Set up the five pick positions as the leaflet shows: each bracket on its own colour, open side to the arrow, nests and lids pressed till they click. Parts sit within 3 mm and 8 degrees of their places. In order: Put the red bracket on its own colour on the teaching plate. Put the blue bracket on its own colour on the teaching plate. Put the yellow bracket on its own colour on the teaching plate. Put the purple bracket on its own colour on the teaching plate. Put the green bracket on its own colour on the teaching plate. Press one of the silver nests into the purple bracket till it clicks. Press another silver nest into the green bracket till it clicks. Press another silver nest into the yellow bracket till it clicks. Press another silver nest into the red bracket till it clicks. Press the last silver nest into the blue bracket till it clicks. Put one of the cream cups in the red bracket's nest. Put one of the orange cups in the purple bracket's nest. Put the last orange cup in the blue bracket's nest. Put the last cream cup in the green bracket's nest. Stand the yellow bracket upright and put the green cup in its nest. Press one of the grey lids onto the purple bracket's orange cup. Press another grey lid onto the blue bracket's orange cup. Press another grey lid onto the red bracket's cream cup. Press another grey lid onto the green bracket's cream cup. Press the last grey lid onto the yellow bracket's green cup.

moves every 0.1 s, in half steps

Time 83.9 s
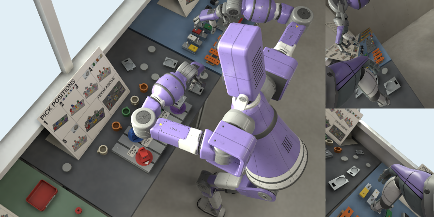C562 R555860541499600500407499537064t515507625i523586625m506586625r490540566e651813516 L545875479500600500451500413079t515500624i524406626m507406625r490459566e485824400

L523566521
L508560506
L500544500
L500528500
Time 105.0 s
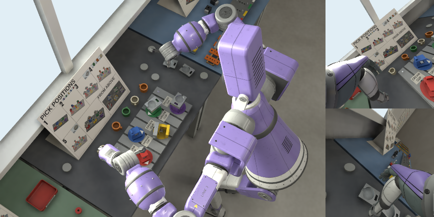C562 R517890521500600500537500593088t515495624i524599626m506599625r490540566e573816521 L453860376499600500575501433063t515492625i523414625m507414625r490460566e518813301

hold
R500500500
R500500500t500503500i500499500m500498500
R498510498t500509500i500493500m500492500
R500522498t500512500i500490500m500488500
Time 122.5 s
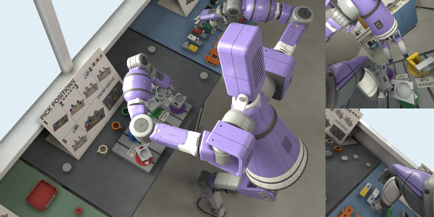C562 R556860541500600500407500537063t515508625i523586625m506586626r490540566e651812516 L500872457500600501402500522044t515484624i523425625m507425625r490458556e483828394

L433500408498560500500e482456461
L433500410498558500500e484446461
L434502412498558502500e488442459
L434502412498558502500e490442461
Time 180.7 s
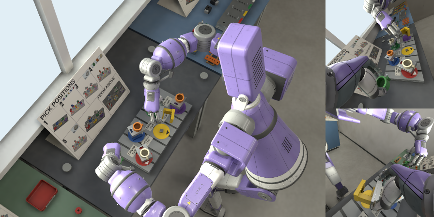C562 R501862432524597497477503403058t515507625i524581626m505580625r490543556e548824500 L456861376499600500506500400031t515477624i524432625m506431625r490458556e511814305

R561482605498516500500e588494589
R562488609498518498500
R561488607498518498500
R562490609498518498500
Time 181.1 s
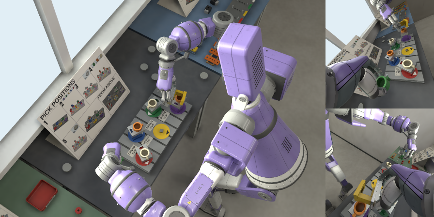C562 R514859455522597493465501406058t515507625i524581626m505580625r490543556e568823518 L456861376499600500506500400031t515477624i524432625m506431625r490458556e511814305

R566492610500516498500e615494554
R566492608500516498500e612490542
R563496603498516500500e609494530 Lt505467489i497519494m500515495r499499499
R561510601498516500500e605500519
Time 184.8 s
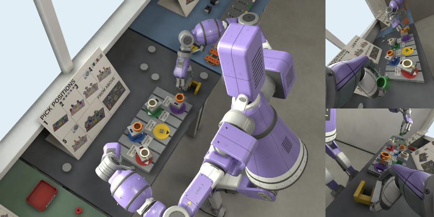C562 R534893487528595486448502414067t515503624i524586626m505584625r490543556e602835526 L456861376499600500506500400031t514478624i524432625m506432625r489457555e511814305

Rt500493500i500511500m501513500r500497506
Rr500498506
Rt500499500r500499505
Rr500500504
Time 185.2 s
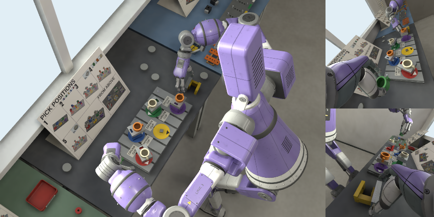C562 R534894487528595486448502414086t515496624i524597626m506597625r490540563e602835526 L456861376499600500506500400031t514478624i524432625m506432625r489457555e511814305

Rt500501500
hold
hold
R500500500496500496500
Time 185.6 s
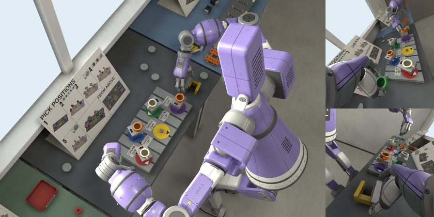C562 R534894487528595485448502414085t515497624i524597626m506597625r490540566e602835526 L456861376499600500506500400031t514478624i524432625m506432625r489457555e511814305

R500500502494498492500
R498500502491498485500
R496500502485496477500 Lt505467488
R496502504481496471500
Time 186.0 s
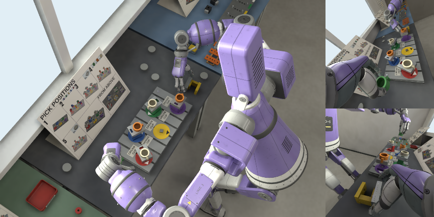C562 R534893487538590479450501413085t515497624i524597626m506597625r490540566e597837525 L456861376499600500506500400031t514478624i524432625m506432625r489457555e511814305

R494504504480496467500e441512483
R496506502480494465500
R496506502482494465500
R498506502484496469500
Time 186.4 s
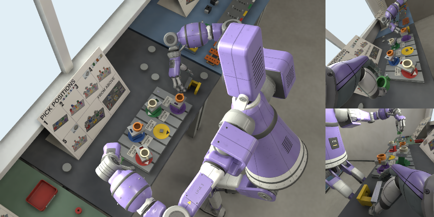C562 R534894487562571467454500411085t515497624i524597626m506597625r490540566e584840521 L456861376499600500506500400031t516478624i524432625m506432625r489457555e511814305

R500504500487496475500
R500502500493498484500
R500502500497498490500
hold
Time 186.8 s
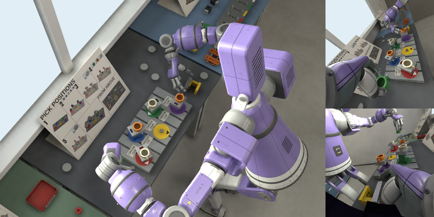C562 R534894487570562465455500411085t515497624i524597626m506597625r490540566e578843517 L456861376499600500506500400031t516478624i524432625m506432625r489457555e511814305

hold
R500500500500500500500
hold
Rt500503500i500499500m500498500 Lt502467489
R498502500500498502500t500505500i500496500m500495500
R496504500502494504500
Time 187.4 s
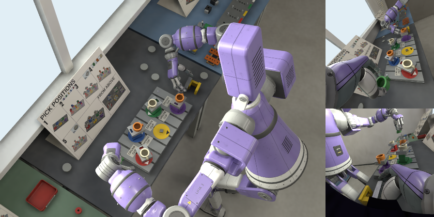C562 R534894487570563466456500410078t515501624i524594626m506594625r490540566e577843517 L456861376499600500506500400031t515478624i524432625m506432625r489457555e511814305

Rt500504500i500497500m500495500
Rt500505500i500497500m500495500
Ri500497500m500495500
Rt500504500i500497500m500495500
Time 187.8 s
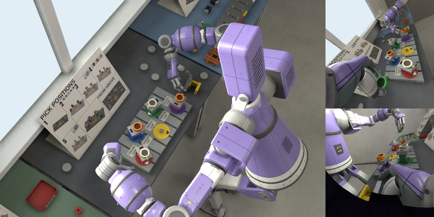C562 R534895487570563467457500409068t515506624i524590626m506588625r490540566e576843517 L456861376499600500506500400031t515478624i524432625m506432625r489457555e511814305

Rt500504500i500497500m500495500
Rt500504500i500497500m500495500
Rt500499500i500497500m501500500
Ri500496500
hold
Ri500496500
Rt500507500i500498500m499497499
Rt501520498i499492499m499490498r500500498
R500498500t502533496i499486499m499484497r500500497 Lm500516493
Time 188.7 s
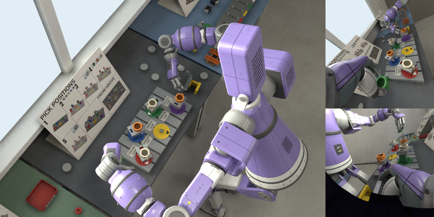C562 R534895487570563467457500410062t515508624i524585626m506585625r490540565e576843517 L456861376499600500506500400031t515478624i524432625m506432625r489457555e511814305

R500488500t502535494i499483498m500483497
R500474500t502536493i499481498m500481496r500500497
R500456500r500500497
R500440500e511470517
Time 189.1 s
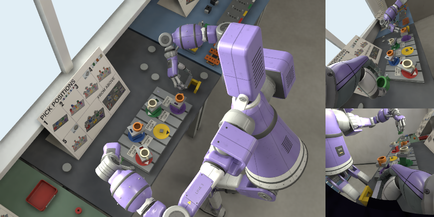C562 R534889487570564467458500409060t514509624i524584626m507584625r490540561e578841518 L456861376499600500506500400031t515478624i523432625m506432625r489457555e511814305

R500422500r500500497e511462519
R500408502e511460519
R498404502t505536492r500501497e509462515
R498402498498498500500e505460512
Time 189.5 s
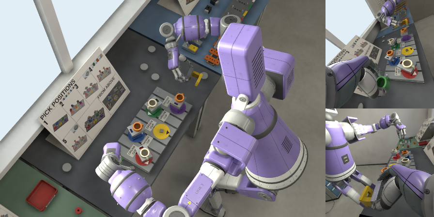C562 R534871487570564467457500409060t514509625i524584626m507584625r490541558e580833522 L456861376499600500506500400031t515478624i523432625m506432625r489457555e511814305

R495404490502492506500e496458508
R489412477505482512500r500501499e484458501
R482438459507468524500 L500500500
R477468443508458534500
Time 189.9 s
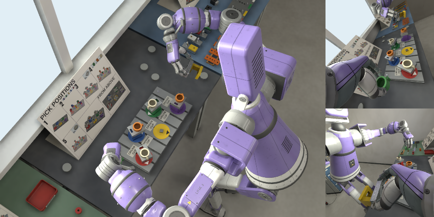C562 R532854483566572479470499405060t515509624i524584626m507584625r490542557e577824522 L456861376499600500506500400031t515478624i523432625m506432625r489457555e511814305

R475484435508452540500t504536493r500501499
R475490437504450542500
R475496439500450542500
R475498441496452542500e461492476
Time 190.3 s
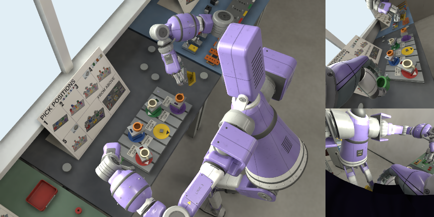C562 R525852470544590502507500400060t516509624i524584626m507584625r490543556e567822517 L456861376499600500506500400031t515478624i523432625m506432625r489457555e511814305

R477500439492450542500e465494476
R479498441488450541500e467502476
R479500443484452539500e473510479
R479500447480452537500e471510476
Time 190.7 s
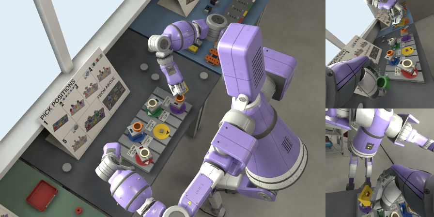C562 R519853458513599505543499410060t516509624i524584626m507584625r490543556e560823512 L456861376499600500506500400031t515478624i523432625m506432625r489457555e511814305

R479500447476450535500e475514477
R477500447474450535500
R475500449472452533500
R475502449468450528500
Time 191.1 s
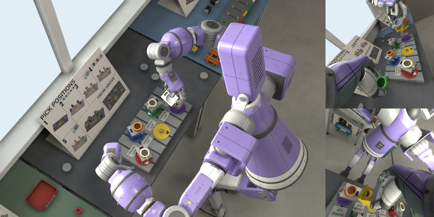C562 R513853446488598486573499432060t517509624i524584626m507583625r490543556e554826507 L456861376499600500506500400031t515478624i523432625m506432625r489457555e511814305

R475506451467450524500
R473510451465452522500e474524465
R471516450461450520500e474508467
R472528454463454516500t501536492e474496469
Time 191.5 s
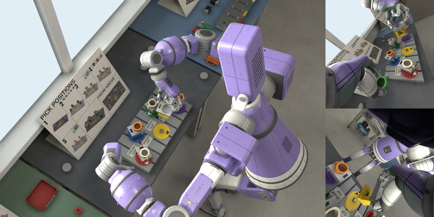C562 R507855434484588455593499463060t517509625i524584626m507583625r490543556e548831499 L456861376499600500506500400031t515478624i523432625m506432625r489457555e511814305

R480554469473468511500e483512475
R491578485486482505500e497536482
R498578496e505540490
R500562498e506530494
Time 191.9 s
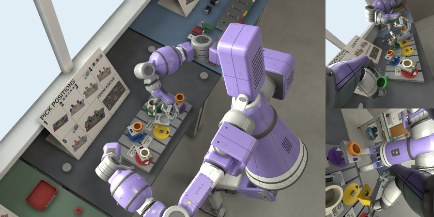C562 R504869428488581442598499479060t517509624i524584626m507583625r490543556e546836495 L456861377499600500506500400031t515478624i523432625m506432625r489457555e511814305

R500544500t500536492e506520496
R500526500e504510498
R500516500
R500508500
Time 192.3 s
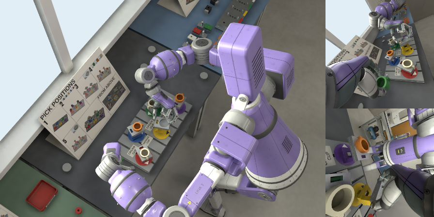C562 R504876428488581442598500479060t516509624i524584626m507584625r490543556e547840494 L456861376499600500506500400031t515478624i523432625m506432625r489457555e511814305

hold
hold
hold
R500502502498498502500
R500506502496496504500
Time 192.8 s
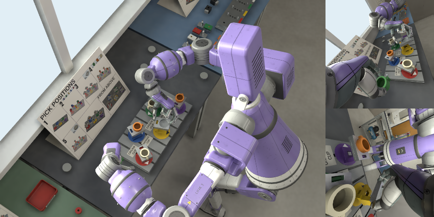C562 R504877428488580442598500480060t516509624i524584626m507584625r490543556e547840494 L456861376499600500506500400031t515478624i523432625m506432625r489457555e511814305

R500510502496498504500
R500510502
R500508500
R500508500
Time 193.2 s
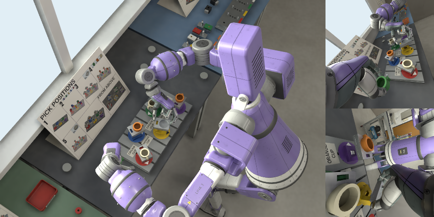C562 R504879429487579440598501480060t516509624i524584626m507584625r490543556e548841494 L456861376499600500506500400031t515478624i523432625m506432625r489457555e511814305

R500510500
R500510500
R500508500
R500508500
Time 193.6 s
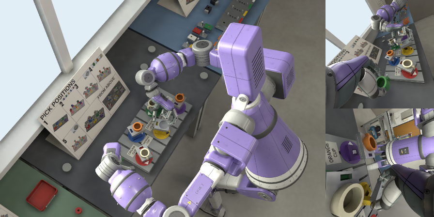C562 R504881429487579440598501480060t516509624i524584626m507584625r490543556e548842493 L456861376499600500506500400031t515478624i523432625m506432625r489457555e511814305

R500508500
R500508500
R500506500
hold
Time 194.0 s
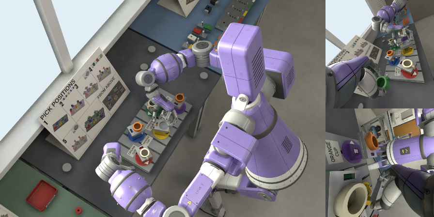C562 R504883428487579440598501480060t516509624i524584626m507584625r490543556e548843493 L456861376499600500506500400031t515478624i523432625m506432625r489457555e511814305

hold
R500502500t500518498i499490499m500491498
Rt501500500i500500501m500499500
Rt500499500i500501500m500501500
Rt500499500i500502500m500502500
Rt500499500i500502500m500502500
Rt500498500i500503500m500503500
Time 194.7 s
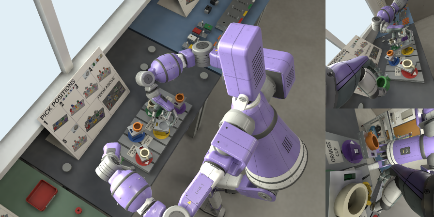C562 R504883428487579440598501480066t515506624i524587626m507586625r490543556e548843493 L456861376499600500506500400031t515478624i523432625m506432625r489457555e511814305

Rt500492500i500508500m500508500r500499504
Rt500490500i500511500m500511500r500497506
Rt500493500i500508500m500508500r500497507
Ri500502499m500503500r500499506
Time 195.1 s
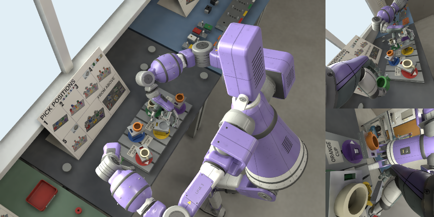C562 R504883428487579440598501480086t515496624i524597626m507597625r490540562e548843493 L456861376499600500506500400031t515478624i523432625m506432625r489457555e511814305

Rr500500504
Rt500501500
Rr500500501
Rr500500501
hold
R500498500
R500496500
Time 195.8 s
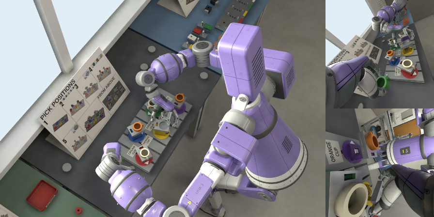C562 R504883428487579440598501480084t515497624i524596625m507596625r490540566e548843493 L456861376499600500506500400031t515478624i523432625m506432625r489457555e511814305

R500492502
R500486504
R500478506
R502468508
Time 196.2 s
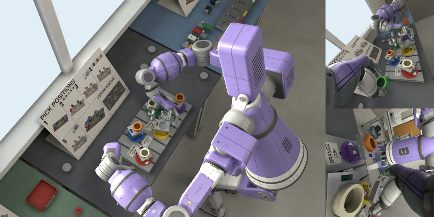C562 R504880429487579440598501480084t515497624i524596625m507596625r490540566e548842494 L456861376499600500506500400031t515478624i523432625m506432625r489457555e511814305

R503456510e499476514
R505450512e499472516
R505450514e499474514
R503454512
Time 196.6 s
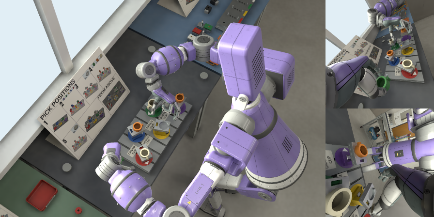C562 R505870432487579440598502480084t515497624i524596625m507596625r490540566e549837497 L456861376499600500506500400031t515478624i523432625m506432625r489457555e511814305

R501466510
R500478506
R500492502
hold
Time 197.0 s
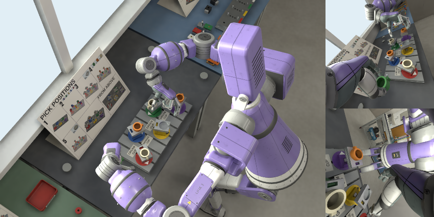C562 R505865433487579440598501480084t515497624i524596625m507596625r490540566e549835498 L456861376499600500506500400031t515478624i523432625m506432625r489457555e511814305

hold
R504500508500506500500 L506492506
R509498516502516498500 L513484513500504498500
R516496531504526498500 L530486532502510496500
